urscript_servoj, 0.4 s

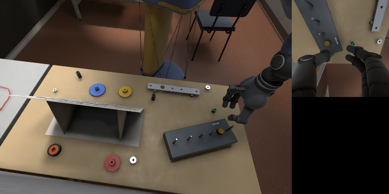R joints -29 125 -1 110 -49 18 8, 600 -636 974, -1 1 -100, -46 89 1, 32, tips 0 -28 176, 15 27 178, -15 27 178. Torso joints 722. Base. Camera 464 -1059 1472, -29 45 -85, 80 59 4
servoj([-0.4993, 2.1762, -0.0134, 1.9232, -0.8563, 0.3124, 0.1374])
rq_move(201)
set_thumb([0.000, -0.028, 0.176])
set_index([0.015, 0.027, 0.178])
set_middle([-0.015, 0.027, 0.178])
set_torso([0.722])
set_base([0.000, 0.000, 0.0000])

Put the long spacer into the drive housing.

servoj([-0.5071, 2.1464, 0.0353, 2.0252, -0.8841, 0.2347, 0.4693])
rq_move(202)
set_middle([-0.015, 0.028, 0.178])
